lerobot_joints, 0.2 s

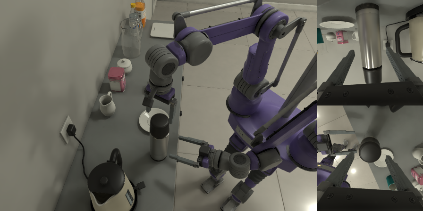R joints 7 7 78 1 83 153, 447 -233 300, -1 0 -100, 34 -94 0, 80. L joints -20 21 150 73 45 -85, 412 -161 132, 41 -88 -26, 91 42 0, 80. Torso joints 296. Camera 755 127 936, -40 -48 -78, -78 62 2
{"right_j1.pos": 7.2, "right_j2.pos": 6.8, "right_j3.pos": 78.0, "right_j4.pos": 0.8, "right_j5.pos": 83.2, "right_j6.pos": 153.1, "right_grip.pos": 100, "left_j1.pos": -19.8, "left_j2.pos": 20.7, "left_j3.pos": 149.8, "left_j4.pos": 73.3, "left_j5.pos": 44.9, "left_j6.pos": -84.7, "left_grip.pos": 100, "t1.pos": 296.1}

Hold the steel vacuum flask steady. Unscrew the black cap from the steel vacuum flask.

{"right_j1.pos": 7.2, "right_j2.pos": 6.8, "right_j3.pos": 79.3, "right_j4.pos": 0.8, "right_j5.pos": 83.2, "right_j6.pos": 153.1, "right_grip.pos": 100, "left_j1.pos": -20.9, "left_j2.pos": 21.9, "left_j3.pos": 149.7, "left_j4.pos": 73.0, "left_j5.pos": 43.9, "left_j6.pos": -84.3, "left_grip.pos": 100, "t1.pos": 296.1}
